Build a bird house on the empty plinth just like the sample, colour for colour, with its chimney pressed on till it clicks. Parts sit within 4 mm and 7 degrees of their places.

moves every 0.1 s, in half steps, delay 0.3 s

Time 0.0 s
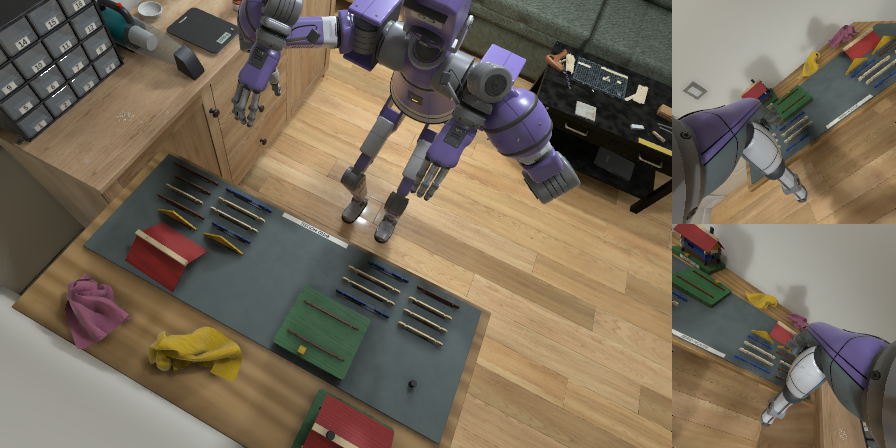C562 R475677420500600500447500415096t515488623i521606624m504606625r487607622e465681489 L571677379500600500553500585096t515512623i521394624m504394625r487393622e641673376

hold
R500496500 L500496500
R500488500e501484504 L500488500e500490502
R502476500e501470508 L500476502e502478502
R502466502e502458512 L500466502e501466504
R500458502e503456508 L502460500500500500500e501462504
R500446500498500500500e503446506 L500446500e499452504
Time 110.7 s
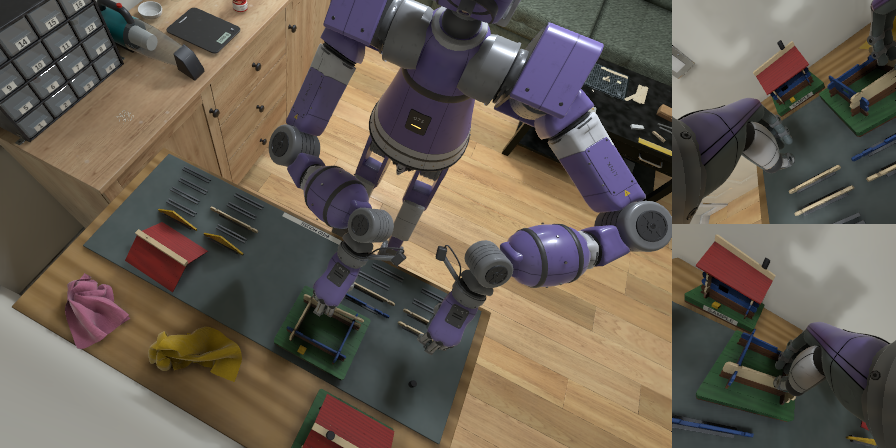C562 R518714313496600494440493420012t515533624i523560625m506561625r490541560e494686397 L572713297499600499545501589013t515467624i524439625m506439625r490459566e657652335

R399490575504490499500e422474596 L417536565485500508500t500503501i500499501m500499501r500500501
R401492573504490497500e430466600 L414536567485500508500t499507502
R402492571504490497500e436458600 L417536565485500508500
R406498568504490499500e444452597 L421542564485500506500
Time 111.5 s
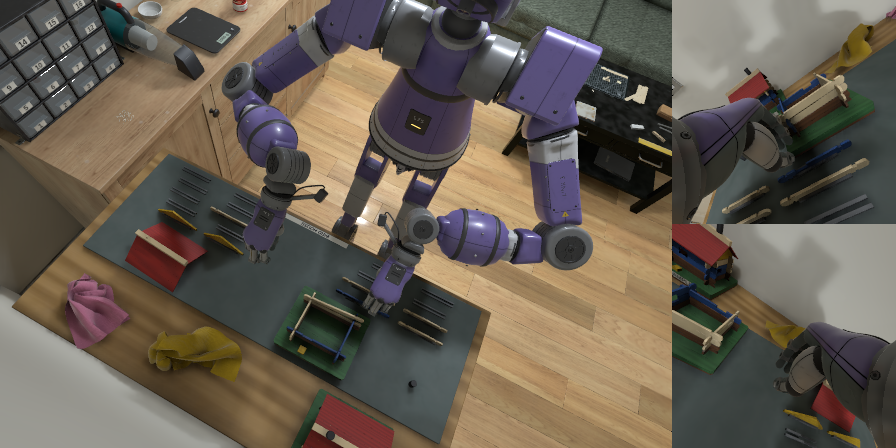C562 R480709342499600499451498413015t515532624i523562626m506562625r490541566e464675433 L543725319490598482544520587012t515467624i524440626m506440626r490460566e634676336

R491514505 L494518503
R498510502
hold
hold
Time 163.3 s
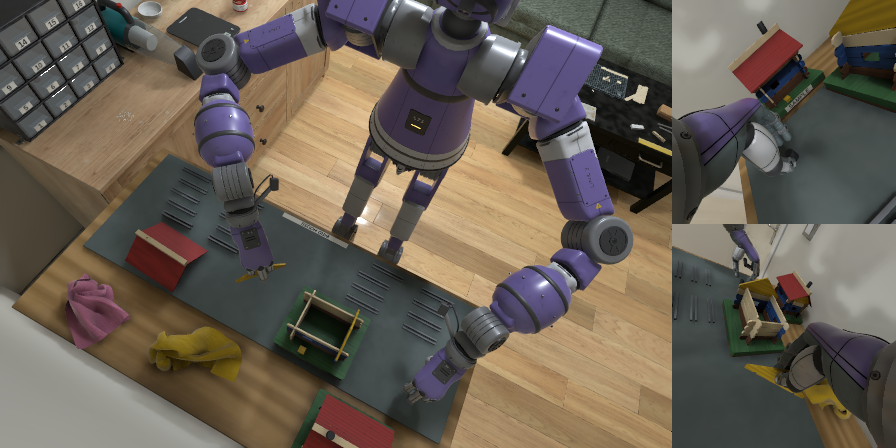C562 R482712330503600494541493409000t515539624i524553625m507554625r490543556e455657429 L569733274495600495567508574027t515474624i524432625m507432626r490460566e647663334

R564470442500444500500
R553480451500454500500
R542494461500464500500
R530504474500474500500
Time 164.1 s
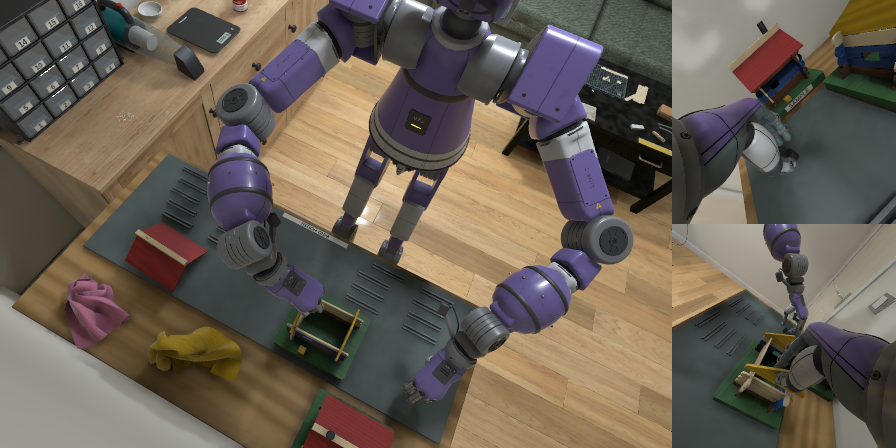C562 R505704310506600497589493454000t515539624i524553625m507554625r490543556e470656392 L569733274495600495567508574027t515474624i524432625m507432626r490460566e647663334

hold
hold
hold
R500502502500502500500
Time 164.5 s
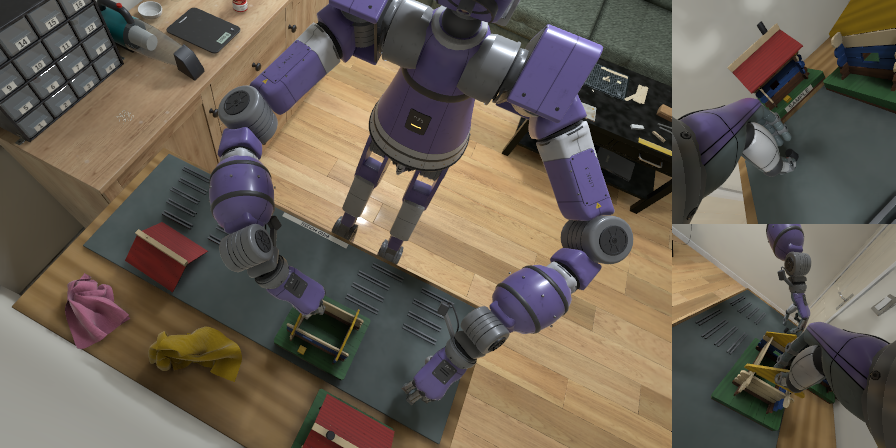C562 R505705310506600497590494456000t515539624i524553625m507554625r490543556e472657391 L569733274495600495567508574027t515474624i524432625m507432626r490460566e647663334

R498506502502504500500
R498508502502506498500
R498510500
R498512500
R500512500
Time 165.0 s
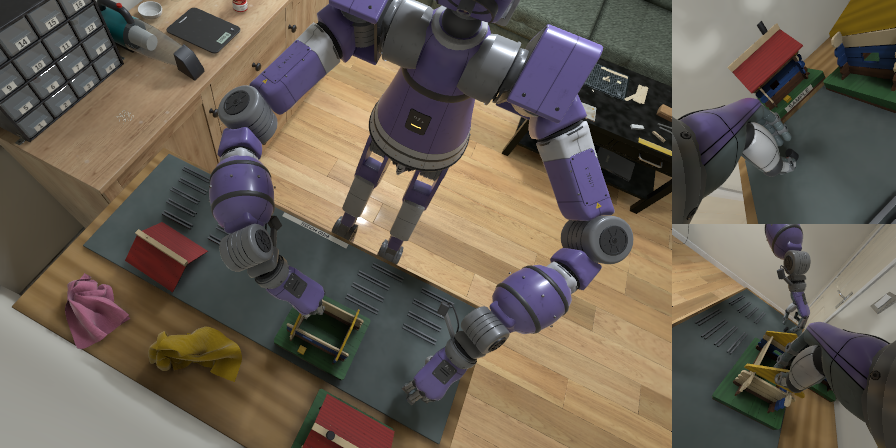C562 R505706310506600498589494454000t515539624i524553625m507554625r490543556e471657392 L569733274495600495567508574027t515474624i524432625m507432626r490460566e647663334

R502510500
R502510500
hold
R500504500
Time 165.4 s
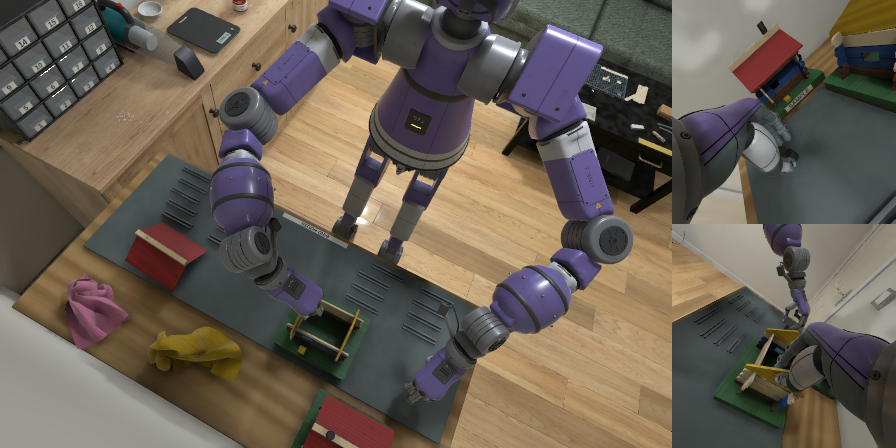C562 R505708310506600498588493453000t515539624i524553625m507554625r490543556e472658392 L569733274495600495567508574027t515474624i524432625m507432626r490460566e647663334

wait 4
R500500500t501506498i499497499m500498499
Rt501500500i500499500m500499500
R500498500t500499500i500501500m500501500
Rt500499500i500502500m500502500
R500496500t500498500i500503500m500503500
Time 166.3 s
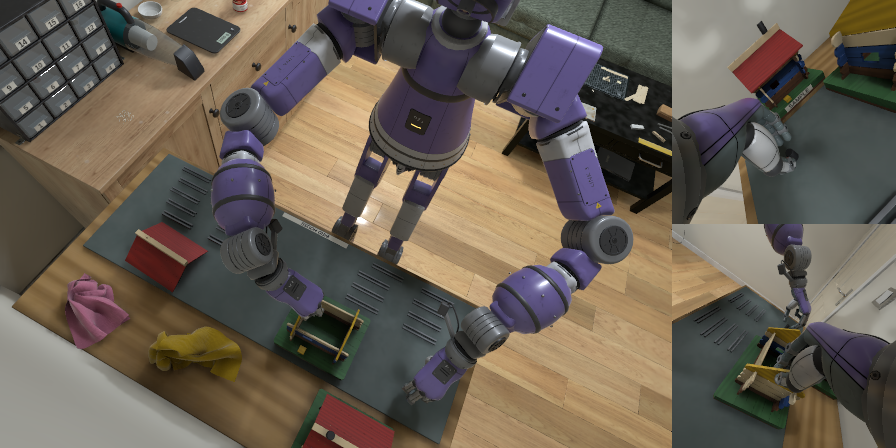C562 R505709310506600498588493453000t515539624i524553626m507554625r490543556e472659392 L569733274495600495567508574027t515474624i524432625m507432626r490460566e647663334

R500492500t500501500i500499500m500499500
R500488500t500495500i500506500m500505500r500499502
R500484500t500491500i500511500m500510500r500499505
R500470500r500499505
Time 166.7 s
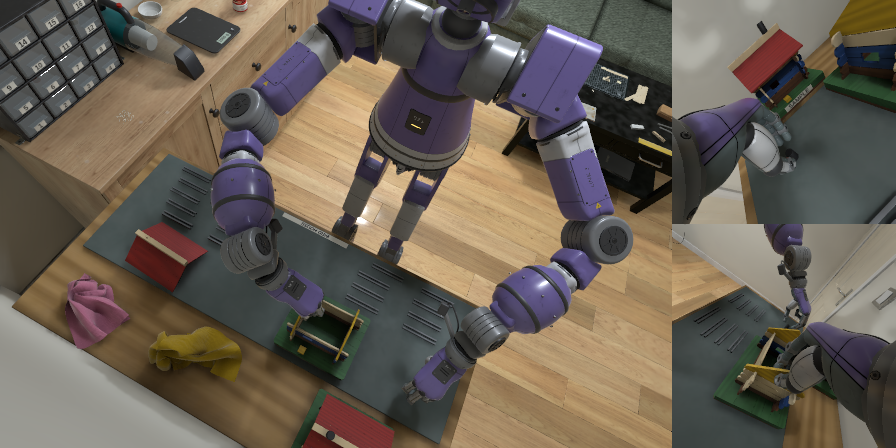C562 R505709310506600498588493453003t515537624i524555626m507556625r490543556e472659392 L569733274495600495567508574027t515474624i524432625m507432626r490460566e647663334

R498454500r500499506e486474498
R494440503502504500500r500499505e481466504
R485436508502508500500r500499504
R466448516500518500500
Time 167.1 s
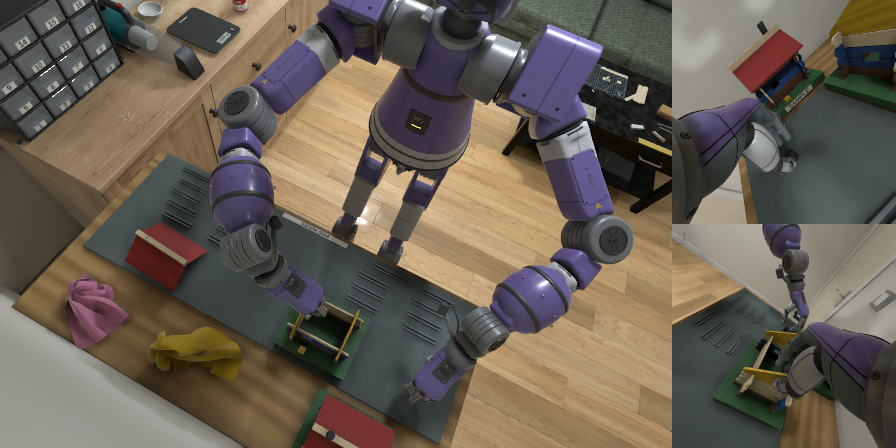C562 R505705310506600498588493453020t515529624i524565626m507565625r490542560e471657392 L569733274495600495567508574027t515474624i524432625m507432626r490460566e647663334

R444474525500530500500
R421500534500542500500
R406520542500550500500
R399534547498554498500
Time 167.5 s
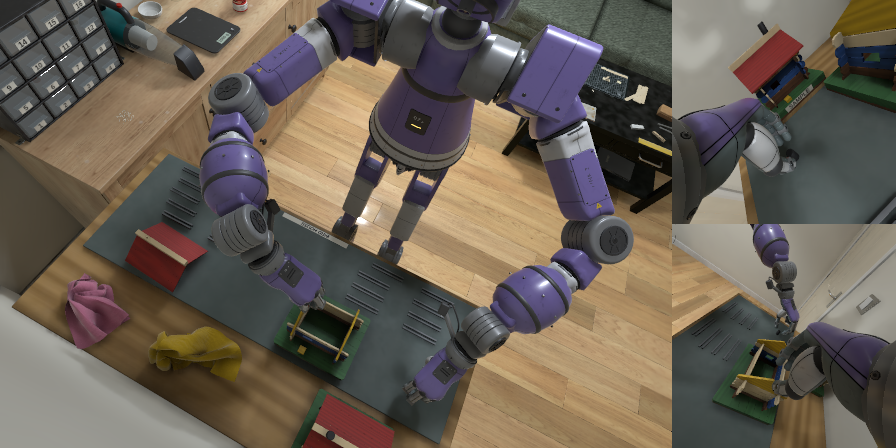C562 R503694311506600498586494450024t515527624i524567626m507566625r490540565e466651395 L569733273494600495567508574027t515474624i524432625m507432626r490460566e647663334

R395538548498556500500e465498594
R395538546500556500500e472492585
R395538546500556500500
R397540547500554500500
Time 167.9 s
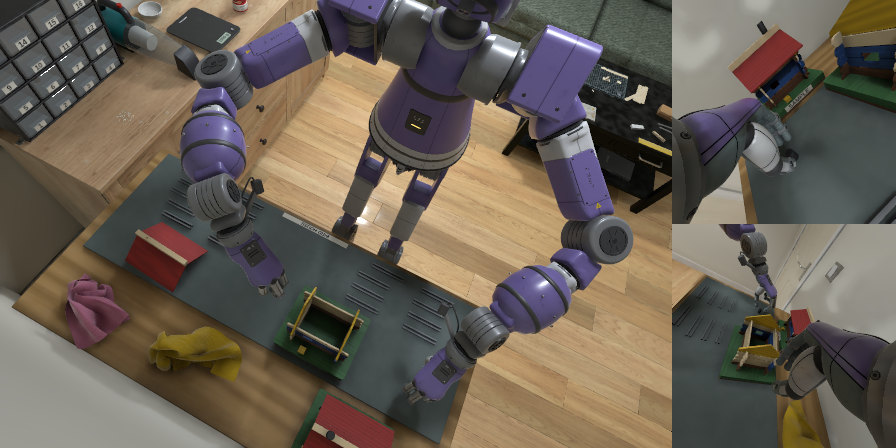C562 R483696320505600495562493422024t515527624i524567626m507566625r490540566e457652412 L569733274494600495567508574027t515474624i524432625m507432626r490460566e647663334

R395536546500556502500
R393538548500558500500
R393538548500556500500
R393538548500556502500
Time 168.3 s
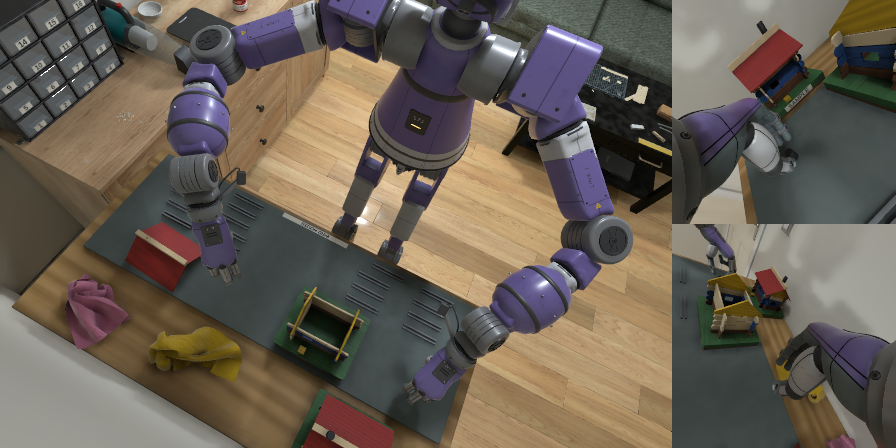C562 R464703328503600494531493405024t515527624i524567626m507566625r490540566e453651429 L569733274495600495567507574027t515474624i524432625m507432626r490460566e647663334

R397538545500556502500
R404540541500554502500
R414540537500546502500e501506506
R433540529500534502500
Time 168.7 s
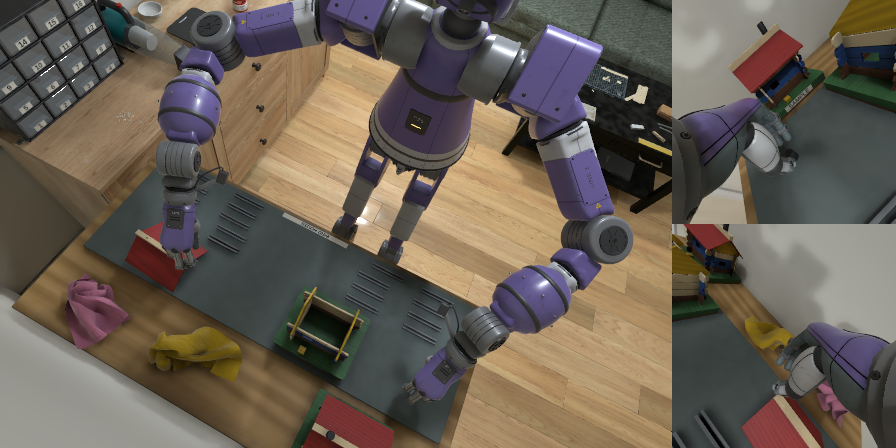C562 R441710338500600493490493401024t515527624i524567626m507566625r490540566e452651439 L569733274494600495567508574027t515474624i524432625m507432626r490460566e647663334

R455534518500524502500
R479526509
R492518503500506500500
R498510500500502500500
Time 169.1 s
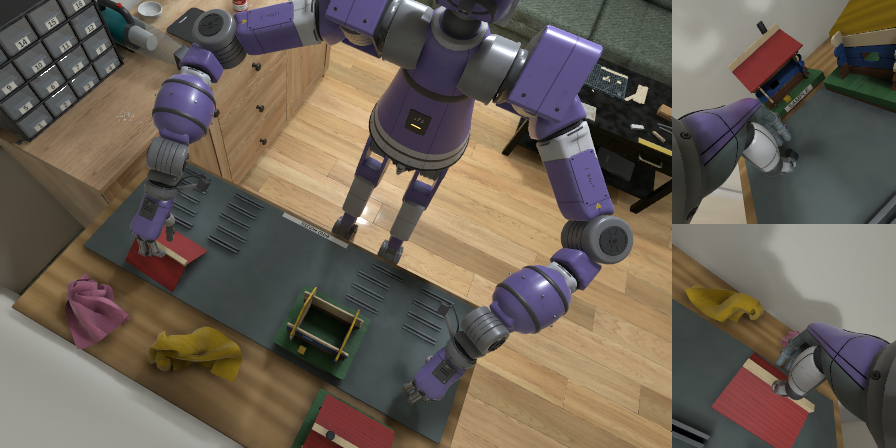C562 R420720347497600493453493412024t515527624i524567626m507566625r490540566e452652441 L569733274495600495567508574027t515474624i524432625m507432626r490460566e647663334

hold
hold
hold
hold
